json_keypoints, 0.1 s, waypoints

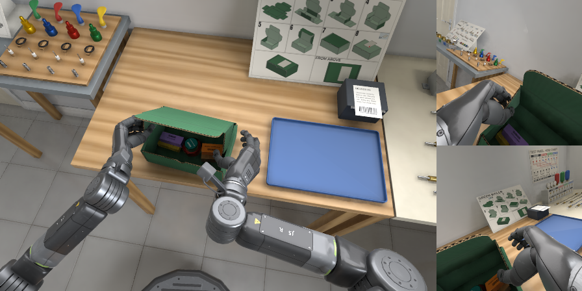R 525 -160 930, 73 37 -57, 55 -82 16, 66, tips 15 9 124, 21 94 126, 4 86 125, -13 83 122, -27 87 110. L 582 58 915, 67 -58 -46, -71 -69 -17, 2, tips 15 -46 123, 21 -66 125, 4 -60 124, -12 -57 121, -27 -61 109. Base. Camera 213 -151 1528, 46 3 -89, 4 -100 -1
{"right": {"points": [437.6, -204.9, 998.8, 501.7, -124.6, 923.4, 548.7, -195.2, 937.1], "thumb": [14.9, 8.9, 124.0], "index": [21.1, 93.9, 125.7], "middle": [3.7, 85.8, 125.4], "ring": [-12.6, 82.5, 122.1], "little": [-27.4, 86.7, 109.7]}, "left": {"points": [501.6, 127.3, 970.2, 574.6, 50.3, 913.1, 590.2, 65.4, 916.9], "thumb": [14.8, -46.1, 122.7], "index": [20.9, -65.8, 125.2], "middle": [3.5, -60.5, 124.4], "ring": [-12.4, -57.3, 120.9], "little": [-27.5, -61.0, 109.3]}, "base": [0.0, 0.0, 0.000]}

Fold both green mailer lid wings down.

{"right": {"points": [449.0, -223.2, 1020.1, 488.5, -131.3, 933.5, 561.8, -213.8, 951.5], "thumb": [15.0, -7.3, 124.0], "index": [21.0, 105.7, 123.6], "middle": [3.7, 102.8, 125.3], "ring": [-12.6, 100.7, 121.6], "little": [-27.3, 99.7, 105.0]}, "left": {"points": [502.1, 126.6, 968.0, 574.9, 50.0, 910.3, 589.2, 63.6, 913.6], "thumb": [14.8, -53.2, 120.4], "index": [20.4, -56.0, 122.5], "middle": [3.9, -56.3, 122.6], "little": [-27.5, -61.9, 109.3]}, "base": [-0.3, 0.0, 0.000]}
